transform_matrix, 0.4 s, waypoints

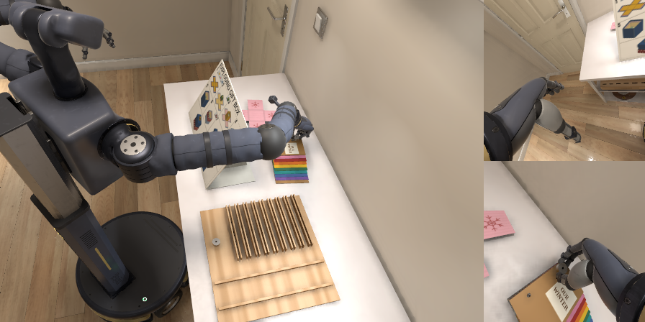R 692 -340 57, 0 0 -100, 97 -26 0, 17, tips 15 31 124, 24 62 125, 6 64 125, -10 43 56, -22 42 51. L 317 374 282, 0 0 -100, -100 0 0, 96, tips 15 12 123, 21 -106 124, 4 -106 125, -13 -107 122, -28 -104 102. Base. Camera -168 -729 1002, 50 38 -78, 66 -75 6
right matrix: 0.257 0.966 0.000 0.692 0.966 -0.257 0.000 -0.340 0.000 0.000 -1.000 0.057; gripper: 0.017; thumb: 0.015 0.031 0.124; index: 0.024 0.062 0.125; middle: 0.006 0.064 0.125; ring: -0.010 0.043 0.056; little: -0.022 0.042 0.051
left matrix: 0.000 -1.000 0.000 0.317 -1.000 0.000 0.001 0.374 -0.001 0.000 -1.000 0.282; gripper: 0.096; thumb: 0.015 0.012 0.123; index: 0.021 -0.106 0.124; middle: 0.004 -0.106 0.125; ring: -0.013 -0.107 0.122; little: -0.028 -0.104 0.102
base: 0.000 0.000 0.000

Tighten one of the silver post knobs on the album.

right matrix: 0.457 0.890 0.001 0.693 0.890 -0.457 0.002 -0.340 0.002 0.000 -1.000 0.057; gripper: 0.003; thumb: 0.017 0.038 0.122; index: 0.023 0.056 0.123; middle: 0.006 0.061 0.124; ring: -0.010 0.042 0.056; little: -0.021 0.041 0.051
left matrix: 0.000 -1.000 0.000 0.317 -1.000 0.000 0.000 0.374 0.000 0.000 -1.000 0.282
